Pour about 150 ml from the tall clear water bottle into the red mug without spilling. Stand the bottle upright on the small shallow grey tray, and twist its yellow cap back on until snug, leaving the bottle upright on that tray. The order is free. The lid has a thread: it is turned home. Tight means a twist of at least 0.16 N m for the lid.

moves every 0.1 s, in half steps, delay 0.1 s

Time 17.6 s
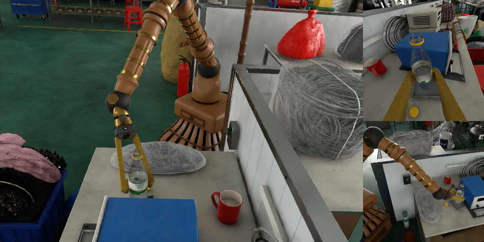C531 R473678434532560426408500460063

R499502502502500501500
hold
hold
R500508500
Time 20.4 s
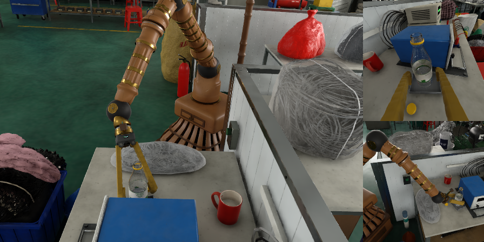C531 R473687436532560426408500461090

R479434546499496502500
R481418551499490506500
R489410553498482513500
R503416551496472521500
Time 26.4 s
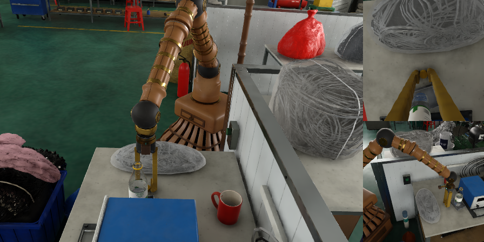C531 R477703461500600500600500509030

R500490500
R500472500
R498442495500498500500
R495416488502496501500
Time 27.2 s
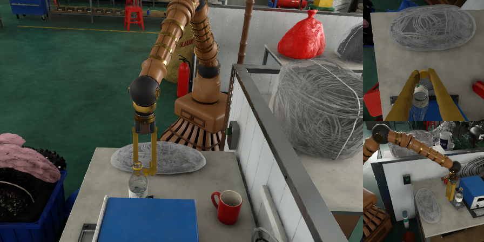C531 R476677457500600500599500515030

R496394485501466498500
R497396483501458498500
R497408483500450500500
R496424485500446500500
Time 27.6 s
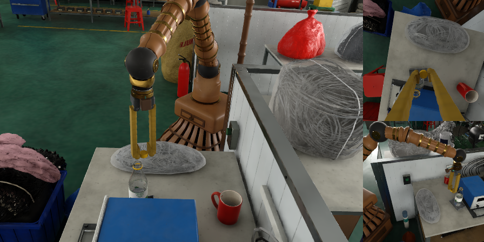C531 R476653454500600500591500542030

R496442485502444501500
R499454484500444500500
R499464484500444500500
R497470483500444500500
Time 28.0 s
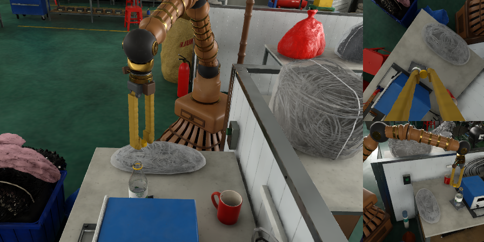C531 R475641450500600500564500577030

R497480483500444500500
R497484483500444500500
R499490484500444500500
R499494484500444500500
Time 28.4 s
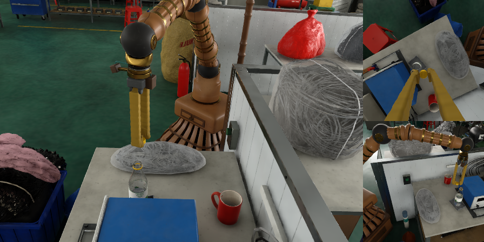C531 R475636446500600501526499597030

R497496483498444499500
R497500483498444499500
R497504483500444500500
R497508483500444500500
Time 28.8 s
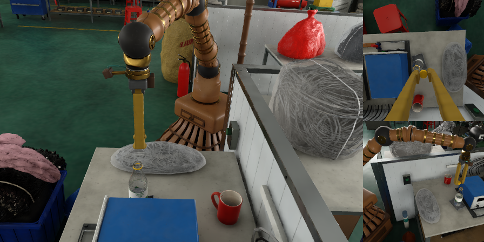C531 R474636443500600500482500598030

R498508481498444499500
R498512481497444501500
R497518483499444502500
R497520483500444500500
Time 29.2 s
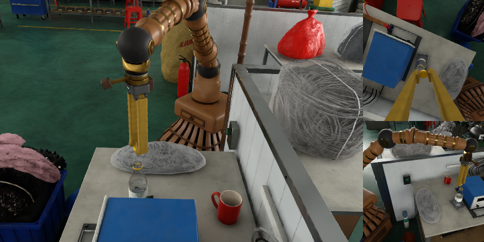C531 R474639438500600500442500582030

R497526483500446500500
R498532486498450499500
R498532490498466499500
R500524496500482500500
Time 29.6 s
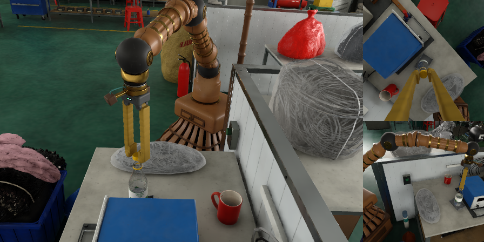C531 R473645435500600500415500553030

R501514498
hold
hold
hold
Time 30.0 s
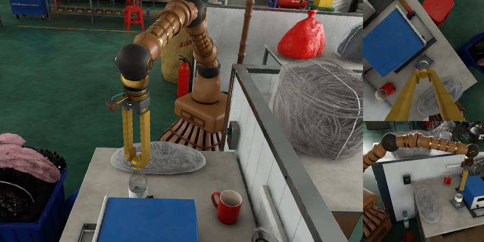C531 R473648435500600500413500549030

hold
R500500500
R500502500
R500504500
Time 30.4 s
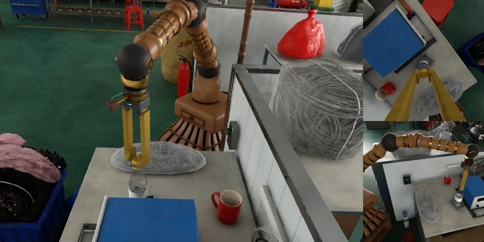C531 R473648435500600500413500549030

R500506500
R502508501
R502508501
R500508500
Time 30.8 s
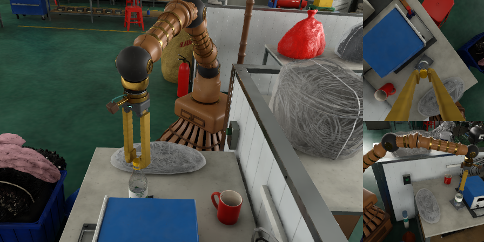C531 R473650435500600500413500549030

R500508500
hold
R500504500
hold
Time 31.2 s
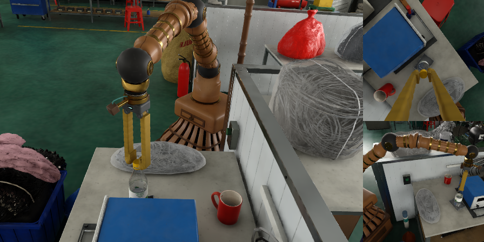C531 R473651435500600500413500549030

hold
R500504500500522500500
R500504500500546500500
R500504500500566500500
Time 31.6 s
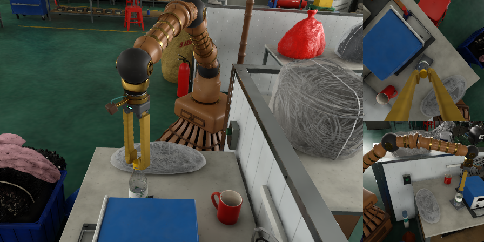C531 R473651435500600500419500559030

R500504500500578500500
R500506500500584500500
R500506500500586500500
R500506500500586500500
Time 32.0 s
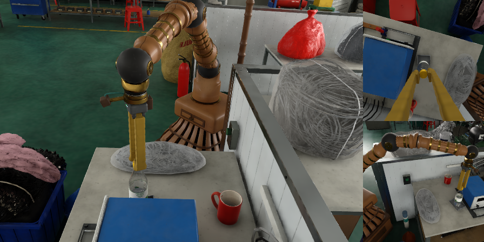C531 R473651435500600500466500594030

R500506500500586500500
R500506500500586500500
R500506500500586500500
R500508500500586500500
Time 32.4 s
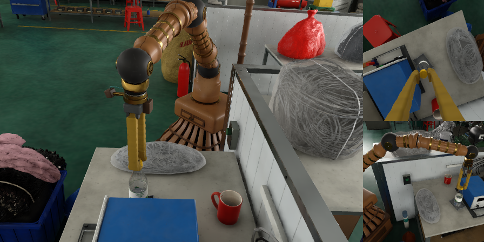C531 R473651435500600500530500595030

R498508499500586500500
R498510499500586500500
R500510500500588500500
R500512500500588500500
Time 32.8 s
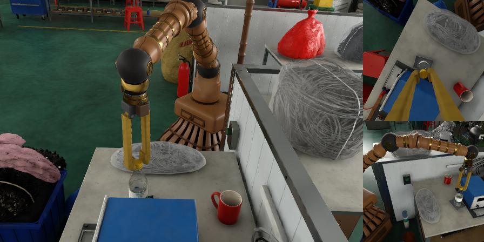C531 R473651434500600500582500557030

R498512499500586500500
R498514499500586500500
R500516500500586500500
R500516500502586501500
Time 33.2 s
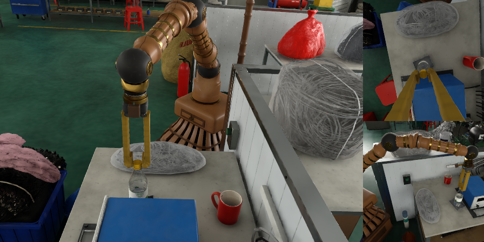C531 R473651434500600500600500495030

R500518500502586501500
R497518501500586500500
R497520501500586500500
R500522500500586500500
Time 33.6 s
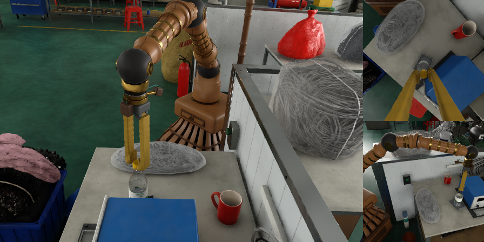C531 R473651434500600500576500435030

R500522500500586500500
R499524502500586500500
R499524502500586500500
R499526502501586498500
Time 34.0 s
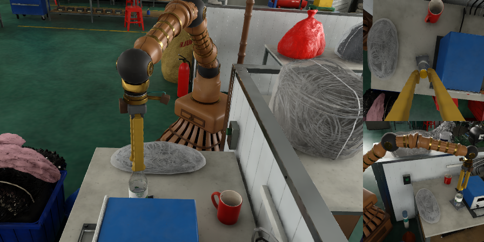C531 R473651434500600499521500402030

R500526500501578498500
R500528500500570500500
R499528502502566501500
R499530502500566500500
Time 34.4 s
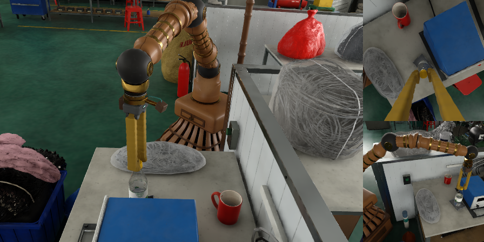C531 R473651434500600499465499406030

R499532502500568500500
R499532502503568499500
R501532503503566499500
R501532503501562498500
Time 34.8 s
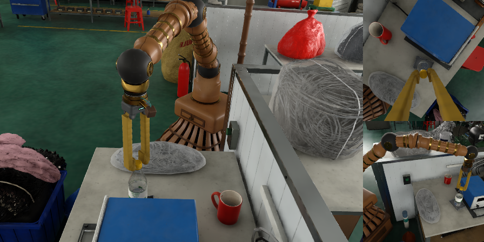C531 R473651434500600499424499435030

R502530501501540498500
hold
hold
R501514503
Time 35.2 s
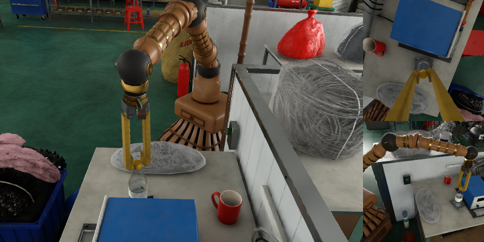C531 R473652435500600499411500454030

R501502503502502501520
R500500500
R500500500
hold
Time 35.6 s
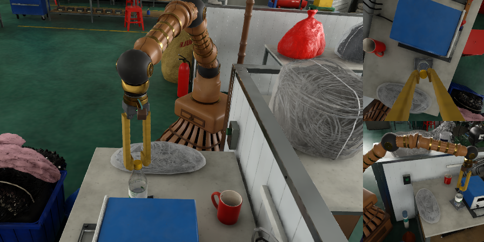C531 R473652435500600500411500454033

hold
hold
R500498500500500500503
R500490500
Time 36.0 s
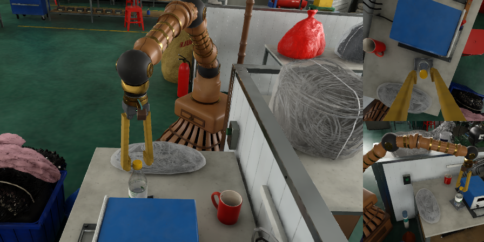C531 R473652435500600500411500455052

R500478500500500500509
R501458503
R503440508500500500511
R507428521
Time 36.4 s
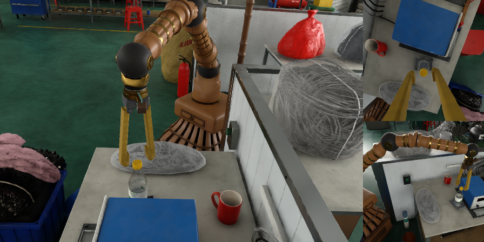C531 R473645435500600500411500455064

R510426534500500500504
R512436542
R512450542
R511468532
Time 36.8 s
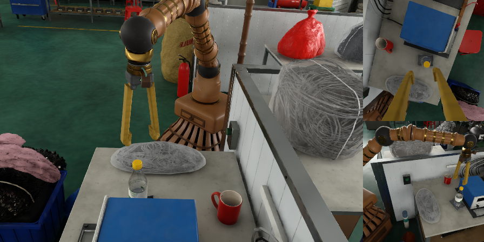C531 R475631443500600500411499455071

R507482521
R504490511
hold
R500500500
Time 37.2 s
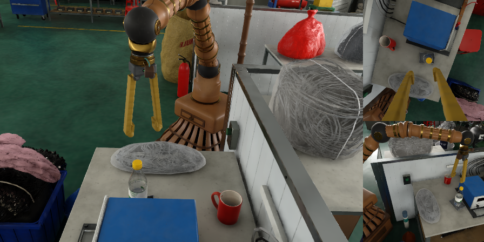C531 R477627447500600500411500455071

hold
hold
hold
hold
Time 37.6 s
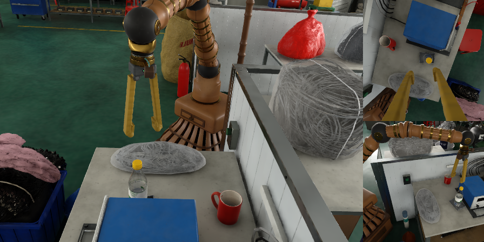C531 R477627447500600500411500455071

hold
hold
hold
hold
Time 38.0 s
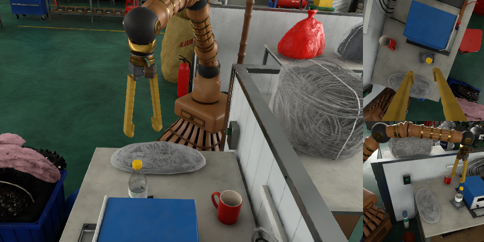C531 R477627447500600500411500455071

hold
hold
hold
hold
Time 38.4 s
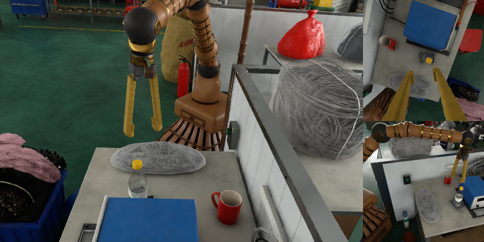C531 R477627447500600500411500455071

hold
hold
hold
hold
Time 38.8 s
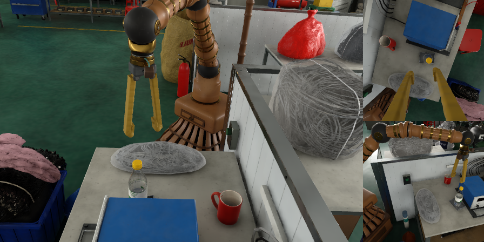C531 R477627447500600500411500455071

done
